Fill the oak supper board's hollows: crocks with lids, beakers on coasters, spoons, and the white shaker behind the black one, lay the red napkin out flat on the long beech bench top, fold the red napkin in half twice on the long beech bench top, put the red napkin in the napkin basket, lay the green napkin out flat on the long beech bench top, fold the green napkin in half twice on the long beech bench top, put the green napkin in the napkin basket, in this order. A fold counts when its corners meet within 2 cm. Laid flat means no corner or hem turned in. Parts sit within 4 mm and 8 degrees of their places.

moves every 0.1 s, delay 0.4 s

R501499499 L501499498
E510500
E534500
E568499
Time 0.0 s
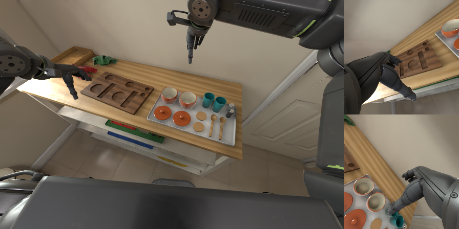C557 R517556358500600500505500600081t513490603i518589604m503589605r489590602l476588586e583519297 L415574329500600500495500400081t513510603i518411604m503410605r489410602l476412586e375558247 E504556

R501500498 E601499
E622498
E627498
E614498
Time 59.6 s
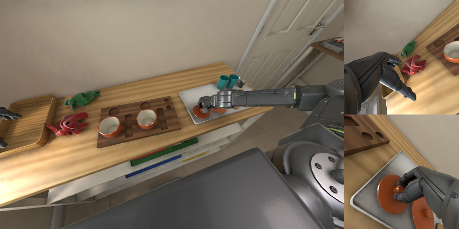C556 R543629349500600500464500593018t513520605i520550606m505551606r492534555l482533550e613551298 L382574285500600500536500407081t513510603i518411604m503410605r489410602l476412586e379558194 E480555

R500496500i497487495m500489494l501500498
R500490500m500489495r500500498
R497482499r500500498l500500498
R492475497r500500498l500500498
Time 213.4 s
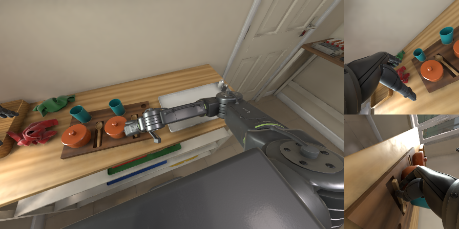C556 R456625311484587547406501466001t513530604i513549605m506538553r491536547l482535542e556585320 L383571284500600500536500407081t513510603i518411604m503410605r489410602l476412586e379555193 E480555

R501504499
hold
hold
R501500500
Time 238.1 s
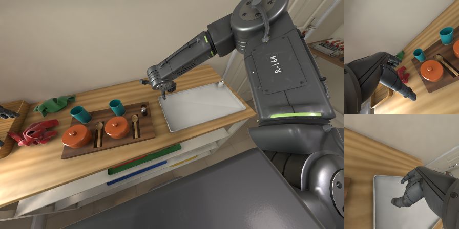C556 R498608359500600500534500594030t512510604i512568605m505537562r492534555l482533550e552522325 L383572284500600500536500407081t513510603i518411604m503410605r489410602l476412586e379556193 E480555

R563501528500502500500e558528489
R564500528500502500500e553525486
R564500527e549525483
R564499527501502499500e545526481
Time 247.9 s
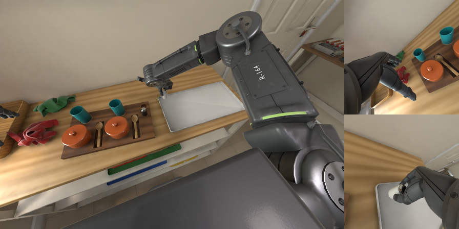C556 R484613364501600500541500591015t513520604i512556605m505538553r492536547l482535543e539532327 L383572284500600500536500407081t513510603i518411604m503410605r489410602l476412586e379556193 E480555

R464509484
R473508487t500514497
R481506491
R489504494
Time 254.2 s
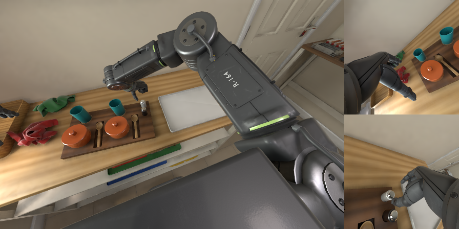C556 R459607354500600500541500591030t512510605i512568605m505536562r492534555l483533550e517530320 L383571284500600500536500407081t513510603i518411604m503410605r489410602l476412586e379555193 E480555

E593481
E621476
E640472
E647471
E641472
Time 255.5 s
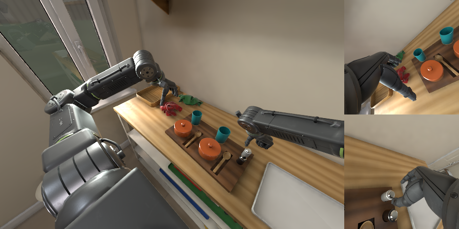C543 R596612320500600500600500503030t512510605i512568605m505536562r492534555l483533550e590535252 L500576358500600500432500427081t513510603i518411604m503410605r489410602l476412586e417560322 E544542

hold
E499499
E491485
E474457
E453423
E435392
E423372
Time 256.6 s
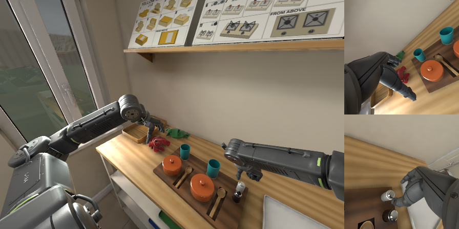C520 R572622336500600500597500525030t512510605i512568605m505536562r492534555l483533550e582546269 L470587351500600500450500413081t513510603i518411604m503410605r489410602l476412586e397571297 E531519

hold
hold
hold
hold
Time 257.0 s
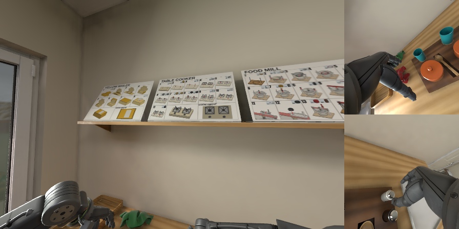C495 R541633351500600500587500549030t512510605i512568605m505536562r492534555l483533550e568557289 L439598341500600500474500403081t513510603i518411604m503410605r489410602l476412586e382582270 E516494

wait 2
R500493499 L507501502
R501486499t500499500i500502500e497490498 L514504505
R504479501500497500500e501484496 L523508510
R509476502500493500500t500498500i500503500 L531512513
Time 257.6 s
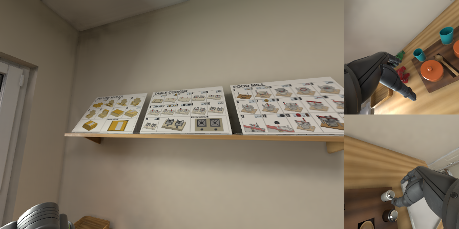C493 R539634352500600500586500551030t512510605i512568605m505536562r492534555l483533550e567558291 L436599340500600500476500403081t513510603i518411604m503410605r489410602l476412586e381583268 E515492

R514479503500488500500t500496500i500504500 L539515517
R517485505500484500500t500497500i500502500 L546517519
R520490506500481500500t500495500i500505500 L550519521
R521493507500479500500t500497500i500503500 L551520521
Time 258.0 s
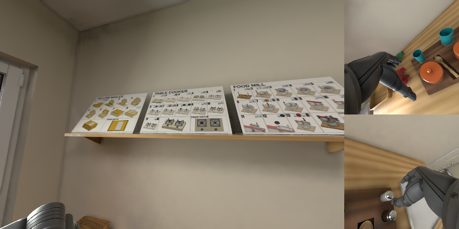C493 R539630353500600500585500552032t512509605i512570605m505536562r492534555l483533550e568554290 L441600342500600500476500403081t513510603i518411604m503410605r489410602l476412586e382564268 E515492

R522493507500478501500t501494500i501506500 L551519521
R522493507500478501500t501497500i501503500e533504490 L551519521
R522493507500478501500t500493500i500506500e533506489 L551519521501500499500
R522493507501478500500t500497500i500503500 L552520522
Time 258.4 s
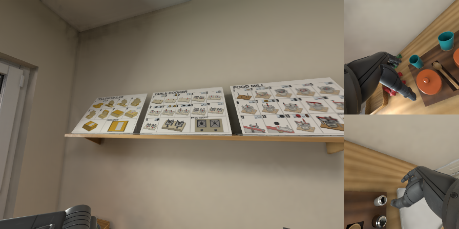C493 R544626355501600500575500566038t512505605i512575605m505536562r492534555l483533550e574551288 L453606349499600499476499403081t513510603i518411604m503410605r489410602l476412586e394543280 E515492

R522494508501478500500t500493500i500506500 L552521522e549504540
R522493508501479500500t500497500i500503500 L551521521e544514538
R522494508500480500500t500494499i500505499 L549520519e541518535
R520494508500481500500t500498499i500502499 L545518518
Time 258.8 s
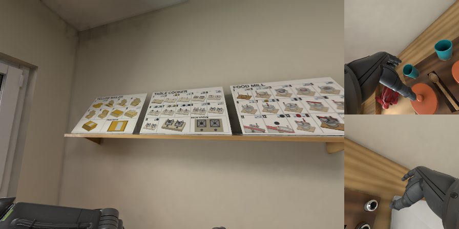C493 R550624358500600499558501582048t512498605i513581605m505536562r492534555l483533550e584552284 L468612356499600499476499403081t513510603i518411604m503410605r489410602l476412586e409538293 E515492

R517494506500483500500t500496499i500503499 L537515515
R513495504501487501500 L529512511e526514518
L518507506e515512511
R504498500
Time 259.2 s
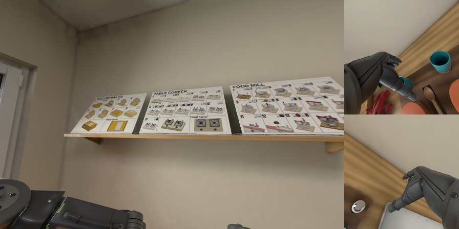C493 R557622361500600500538500593057t512492604i513586605m505536562r492534555l483533550e591552281 L483618364499600499476499403081t513510603i518411604m503410605r489410602l476412586e422541304 E515492

hold
R500499499500499500500
hold
hold
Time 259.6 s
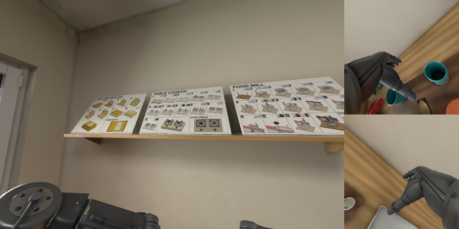C493 R560621362500600500525500597060t512490603i513589604m505536562r492534555l483533550e595553279 L491622367499600500476500403081t513510603i518411604m503410605r489410602l476412586e428544308 E515492

hold
hold
hold
hold
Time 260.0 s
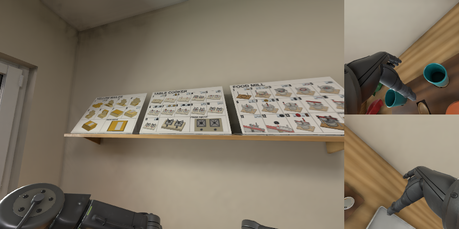C493 R561621362500600500524500597061t512489603i513589604m505536562r492534555l483533550e595553279 L492622368500600500476500403081t513510603i518411604m503410605r489410602l476412586e428544308 E515492

R499499498 L500499498
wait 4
Li501500500r500507501l500501501
Lm501500500r500532497l501517506
Li502500500m502500500r501553476l505544499
Lr502545460l506552476
Lr501522459l504534460
Lr501503477l501510468
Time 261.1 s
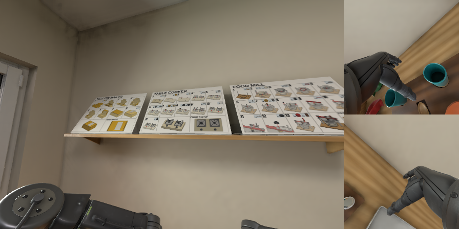C493 R560621362500600500524500597061t512489603i513589604m505536562r492534555l483533550e595553279 L492622368500600500476500403081t513510603i518411604m503410605r489415603l476413587e428544308 E515492

Lr500500492l500500485
Lr500500497
Rm500500501 Ll500500498
Ri502500500m499501510
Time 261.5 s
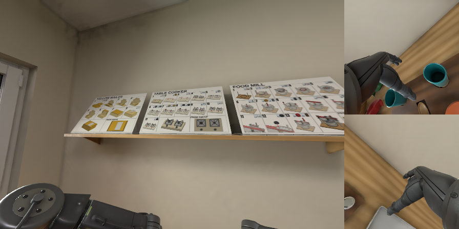C493 R560621362500600500524500597061t512489603i513589604m505536562r492534555l483533550e595553279 L492622368500600500476500403081t513511603i520411604m505410605r491467561l482469559e428544308 E515492

Ri505500500m499512529
Ri506501500m499531539
Ri505501500m501548530
Rm501536514
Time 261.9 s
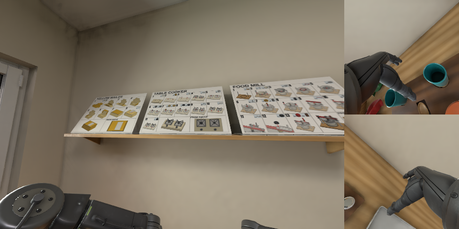C493 R560621362500600500524500597060t512489603i513589604m505536565r492534555l483533550e595553279 L492622368500600500476500403081t513511603i520411604m505410605r491467555l482467550e428544308 E515492

Rm501523501
Rm500510499
hold
E507506
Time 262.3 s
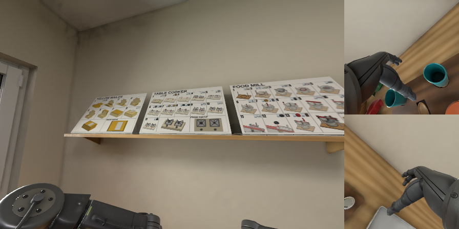C493 R560621362500600500524500597081t512489603i520589604m505579606r492534555l483533550e595553279 L492622368500600500476500403081t513511603i520411604m505410605r491467555l482467550e428544308 E515492

E528523
E559548
E592575
E621598
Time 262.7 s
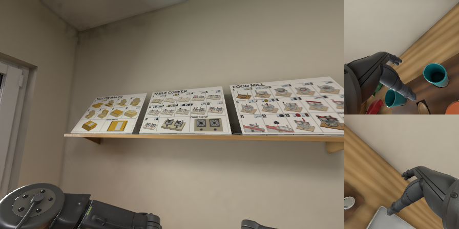C494 R561621362500600500524500597081t512489603i520589604m505589605r492534555l483533550e595553278 L493622368500600500476500403081t513511603i520411604m505410605r491467555l482467550e429544309 E515492

E640614
E647620
E641615
E623600
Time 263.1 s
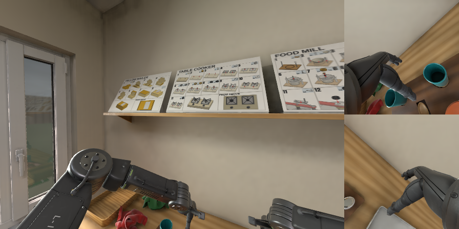C509 R601614335500600500554500584081t512489603i520589604m505589605r492534555l483533550e607547244 L538615362500600500446500416081t513511603i520411604m505410605r491467555l482467550e459538326 E534507

L499499499 E594576
E558547
hold
hold
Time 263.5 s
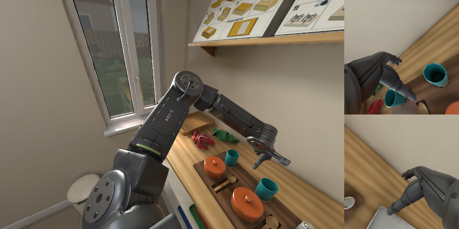C537 R647601261500600500592500539081t512489603i520589604m505589605r492534555l483533550e601534183 L610602319500600500408500461081t513511603i520411604m505410605r491467555l482467550e524525334 E568536

hold
hold
hold
hold
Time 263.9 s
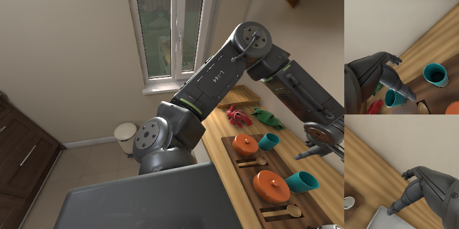C546 R651598234500600500598500520081t512489603i520589604m505589605r492534555l483533550e590530166 L626598298500600500402500480081t513511603i520411604m505410605r491467555l482467550e545521330 E580545

hold
L499496502
L498489508502499499500
L497476519504497497500
L495462531506496495500
L491447544509494494500
L484436559511492493500
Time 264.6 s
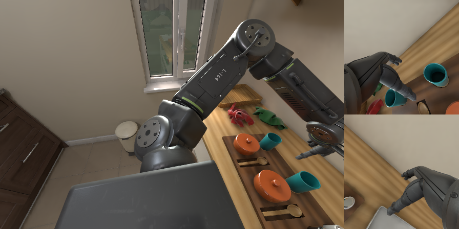C546 R651598233500600500598500520081t512489603i520589604m505589605r492534555l483533550e590530166 L626597298500600501402500480081t513511603i520411604m505410605r491467555l482467550e545521330 E580545

L474431575512489493500
L462432593512485493500e433487529
L449441607510482494500e424498532
L436456612507480496500e420512533
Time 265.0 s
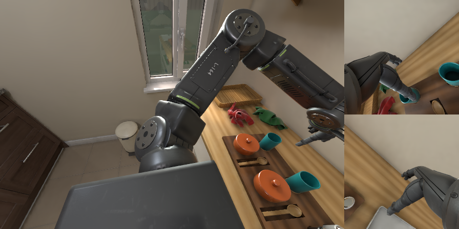C546 R651598233500600500598500520081t512489603i520589604m505589605r492534555l483533550e590530166 L624584310506599509403508475081t513511603i520411604m505410605r491467555l482467550e536515334 E580545

L428475606503481499500e421528532
L427495590499484501500e428543530
L433515569495488503500e439557526
R500500499 L446533546491494504500e455567522
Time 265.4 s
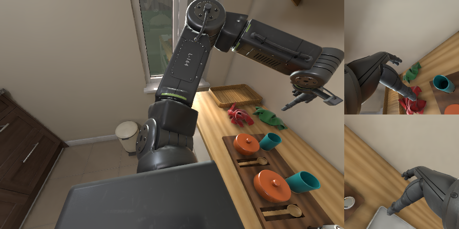C546 R651598233500600500598500520081t512489603i520589604m505589605r492534555l483533550e590530166 L611564342510597521410518460081t513511603i520411604m505410605r491467555l482467550e512513344 E580545

L463549522489500505500e473574517
L482558499488506506500e491576513
L500559478489512506500e509574508
L513553461490517506500e522568503
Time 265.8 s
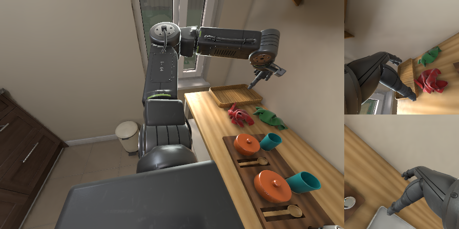C546 R651597233500600500598500520081t512489603i520589604m505589605r492534555l483533550e591530166 L589565366507598518417516447081t513511603i520411604m505410605r491467555l482467550e491530352 E580545

L522543450493520505500e531561499
L528531444495521503500e538552496
L529520446497519502500e539540494
L525511453498517501500e535529494
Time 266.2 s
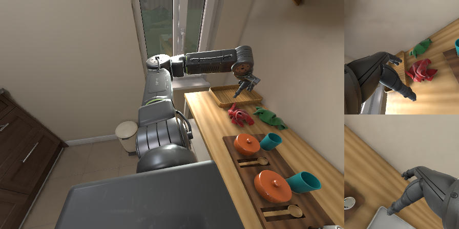C546 R651598233500600500598500520081t512489603i520589604m505589605r492534555l483533550e591530166 L586583364503600505412505454081t513511603i520411604m505410605r491467555l482467550e489552355 E580545

L518506464499513500500e527519494
L511502476500508500500e517511496
Le510506497
hold
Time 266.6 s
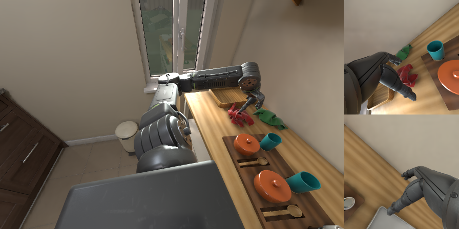C546 R651598233500600500598500520081t512489603i520589604m505589605r492534555l483533550e590530166 L595592348500600500404500473081t513511603i520411604m505410605r491467555l482467550e500566355 E580545

hold
hold
hold
hold
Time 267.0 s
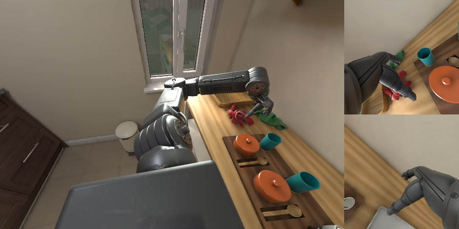C546 R651598233500600500598500520081t512489603i520589604m505589605r492534555l483533550e590530166 L598593342500600500402500480081t513511603i520411604m505410605r491467555l482467550e504569354 E580545

hold
L499499498
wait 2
L503500493500500498500t500499500i500501500m500501500e503500500
L507501487501500496500t500497501i500504501m500503500e506500500
L513503476501501493500t500495501i500505501m500504500e511505498
L517505466502501491500t500487503i500510502m500508501r500499498l501500498
L522507458502501490500t500494500i500505500m500504500r500499500l501500500
L525508453502500488500t500496500i500504500m500504500r500500501
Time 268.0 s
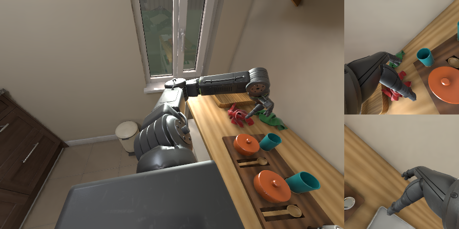C546 R651598233500600500598500520081t512489603i520589604m505589605r492534555l483533550e590530166 L599593341500600500402500480081t513510603i520412604m505411605r491467555l482467550e505569354 E580545

L526508452502500487500t500500499i500502499m500504499l500500501
L526509451502500487500t500497500i500504500m500505500
L526509450502500487500i500504500m500505500
L526509450502500487500t500494500i500505500m500505500
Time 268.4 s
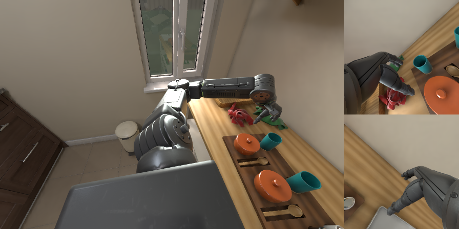C546 R651597233500600500598500520081t512489603i520589604m505589605r492534555l483533550e590530166 L605594332509600502402509480068t513500605i520421606m505418606r491466555l482467550e511573352 E580545

L525509450502500487500t500497500i500504500m500505500
L524509453502500488500t500495500i500504500m500505500
L520508461502500490500i500505500m500505500
L515506471501500492500m500505500
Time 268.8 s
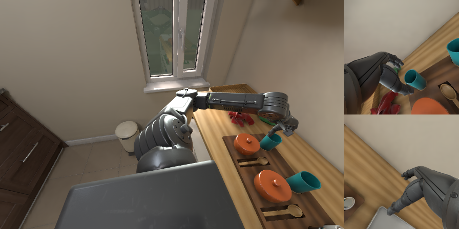C546 R651597233500600500598500520081t512489603i520589604m505589605r492534555l483533550e590530166 L614597317522597505405523481061t513498605i520425605m505423605r491466556l482467550e520582346 E580545

L509503482t500497500
L504501490t500497500
Lt500500499i500501500m500501500
Lt500493499i500505499m500504499r500500499l500500499
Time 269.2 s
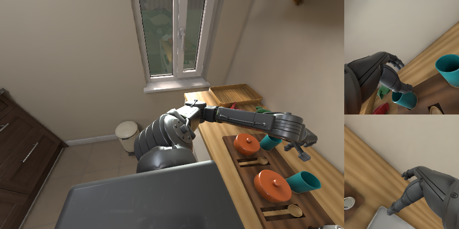C546 R651597233500600500598500520081t512489603i520589604m505589605r492534555l483533550e590530166 L622600304534594507408534481050t513493605i520431605m505430605r491466556l482467550e528590339 E580545

Lt500499500i501500500m501500500r501500500l501500500
Li500499500m500499500r501500500
Lr500500501
Li500499500r499500500 B499504500
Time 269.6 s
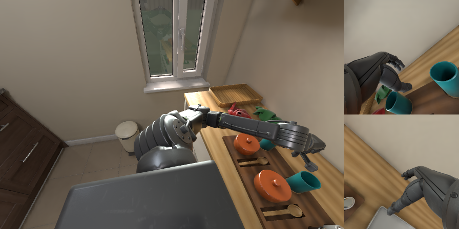C546 R651597233500600500598500520081t512489603i520589604m505589605r492534555l483533550e590530166 L624601301537593507409537481045t513490604i520433605m505433605r491466556l482467550e529591337 E580545

B498511500
B497519500
B496526500
B495533500
